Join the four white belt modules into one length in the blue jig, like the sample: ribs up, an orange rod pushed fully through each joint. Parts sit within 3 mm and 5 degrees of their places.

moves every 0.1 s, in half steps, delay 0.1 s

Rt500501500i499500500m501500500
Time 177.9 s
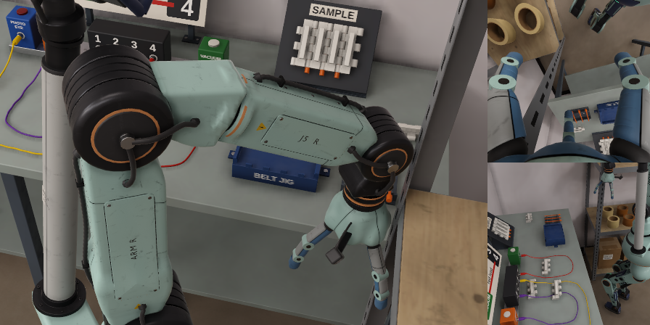C545 R545710404500600499448500585142t500418647i571541647m429541647e469615380

R491502509500502500500t500512500i490494500m510494500
R476504519500504500500
R458506536500508500500t500510499i491495499m509495499
R440508552500512500500t500507499i491495499m509495499
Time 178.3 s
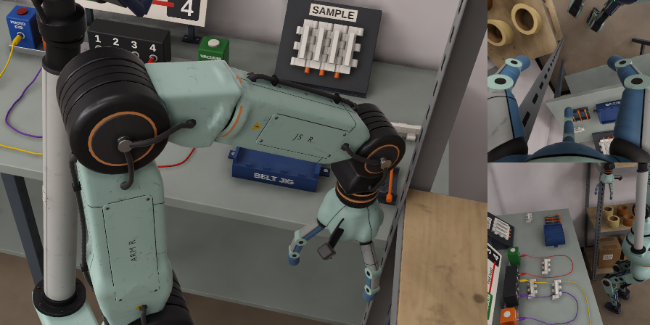C545 R540711408500600499451501587123t500430647i560535647m440535647e466615377

R440514570500516500500t500506500i490495500m510495500
R455518585502516501500t500505500i490494500m510494500
R486524594501516503500t500506500i489494500m511494500
R516526597501516503500t500507500i490494500m510494500
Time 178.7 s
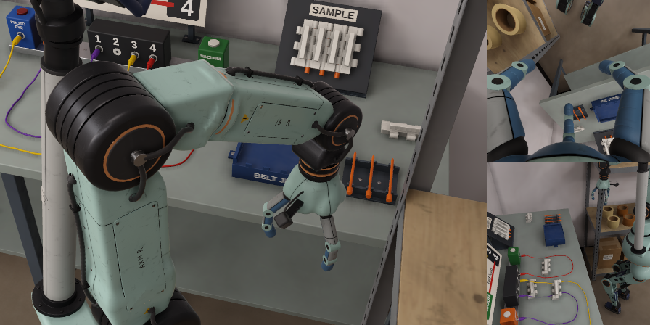C545 R531714425500600498461502592099t500438646i548528647m452528647e472615375

R537526595502516501500t500508500i490494500m510494500
R550526588503516499500t500509500i490494500m510494500
R557526585503518499500t500509500i490494500m510494500
R562528583502518501500t500509500i490494500m510494500
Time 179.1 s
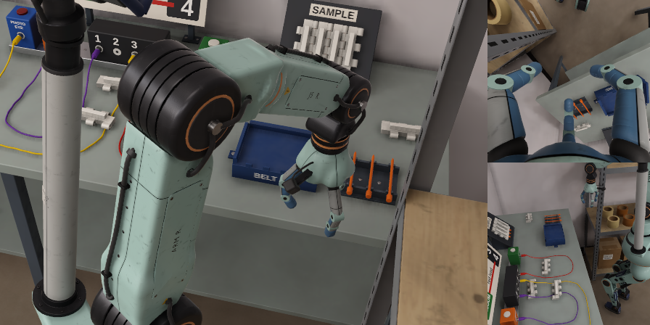C545 R541720444500600498473502596074t500449646i536521647m464521647e488617389

R566528581502516501500t500511500i490494500m510494500
R568530580501516498500t500512500i489494500m510494500
R570530576501516498500t500512500i496497500m504497500
R573530576501516498500t500512500i495497500m505497500
